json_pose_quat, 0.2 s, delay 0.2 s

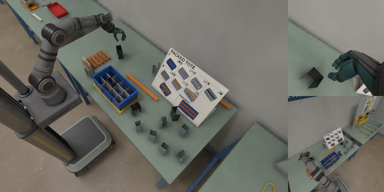R 630 60 175, 0 0 -100, 92 -39 0, 20, tips 13 23 105, 17 55 105, 3 56 105. Base. Camera 78 -789 1031, 36 38 -85, 74 -68 0
{"arm": {"position": [0.630, 0.060, 0.175], "rotation": [0.002, -0.832, -0.554, 0.001], "gripper": 0.020, "thumb": [0.013, 0.023, 0.105], "index": [0.017, 0.055, 0.105], "middle": [0.003, 0.056, 0.105]}, "base": [0.000, 0.000, 0.000]}

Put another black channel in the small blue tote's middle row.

{"arm": {"position": [0.641, 0.068, 0.130], "rotation": [0.001, -0.851, -0.525, 0.000], "thumb": [0.013, 0.022, 0.104], "index": [0.017, 0.056, 0.105], "middle": [0.003, 0.055, 0.105]}}
